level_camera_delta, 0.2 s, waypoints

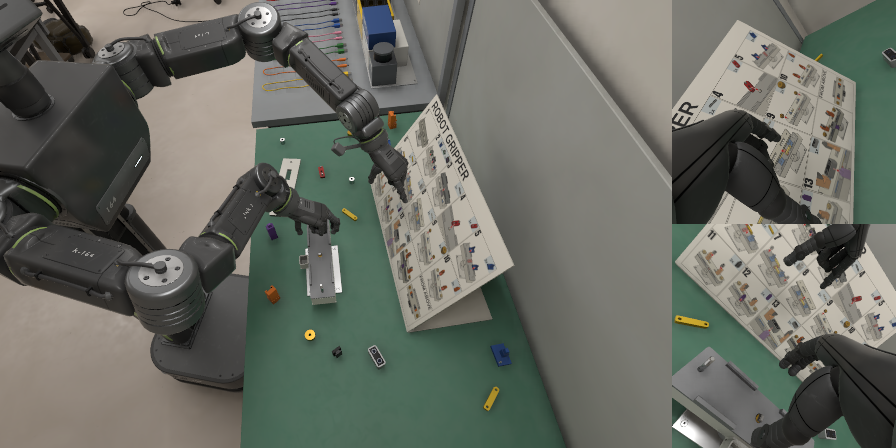R -96 757 495, 0 99 -10, 100 1 8, 65, tips 13 0 104, 20 78 106, 5 79 105, -8 34 55, -18 33 50. L 75 712 571, 0 100 0, -76 0 64, 59, tips 13 9 103, 13 -89 104, 5 -37 62, -8 -34 55, -18 -33 50. Base. Camera 912, -5 83 56, 100 7 0

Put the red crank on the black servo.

R500497499501501500500t500500500i500500500m500500500r500501500l500500500 L498500502500500500499t500497500i500502501m500500499r500500500l500500498 B499499500
